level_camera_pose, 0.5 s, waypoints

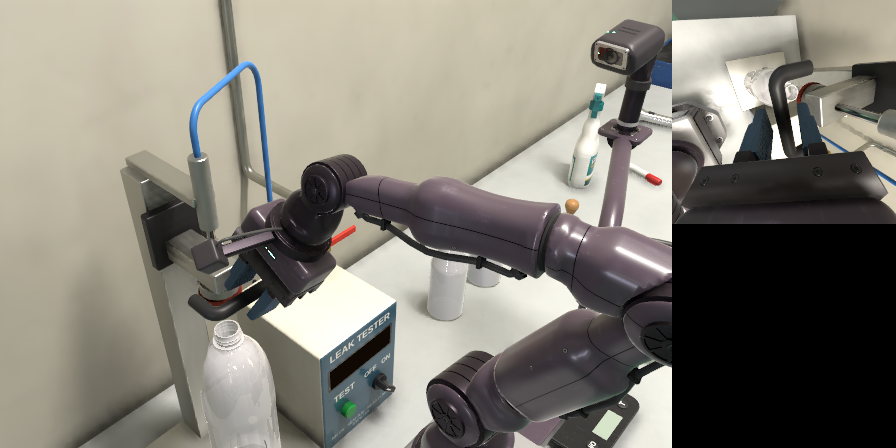R -102 449 522, -52 84 15, -62 -49 61, 32. Camera 864, -1 57 82, 100 2 0
R474612380448584515438451561032

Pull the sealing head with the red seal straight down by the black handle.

R473615381
